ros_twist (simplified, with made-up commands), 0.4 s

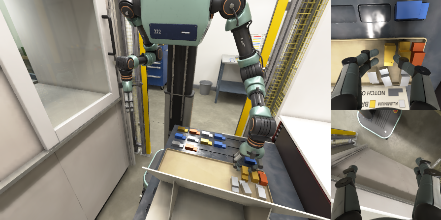R 206 -222 193, 0 0 -100, 85 52 0, 126, tips 0 -75 146, 12 74 147, -12 74 147. L 338 425 54, 0 0 -100, 5 100 0, 32, tips 0 25 145, 12 -24 146, -12 -24 147. Base. Camera 888 231 620, -82 -27 -51, -33 94 2

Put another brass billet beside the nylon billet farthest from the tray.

right_twist: {linear: {x: -0.001, y: -0.001, z: 0.000}, angular: {x: 0.00, y: 0.00, z: 0.00}}
right_gripper: {position: 0.126}
right_thumb: {thumb_x: 0.000, thumb_y: 0.000, thumb_z: 0.000}
right_index: {index_x: 0.000, index_y: 0.000, index_z: 0.000}
right_middle: {middle_x: 0.000, middle_y: 0.000, middle_z: 0.000}
left_twist: {linear: {x: -0.002, y: -0.008, z: -0.023}, angular: {x: 0.00, y: 0.00, z: 0.00}}
left_gripper: {position: 0.032}
left_thumb: {thumb_x: 0.000, thumb_y: 0.000, thumb_z: 0.000}
left_index: {index_x: 0.000, index_y: 0.000, index_z: 0.000}
left_middle: {middle_x: 0.000, middle_y: 0.000, middle_z: 0.000}
cmd_vel: {linear: {x: 0.000, y: 0.000}, angular: {z: 0.000}}
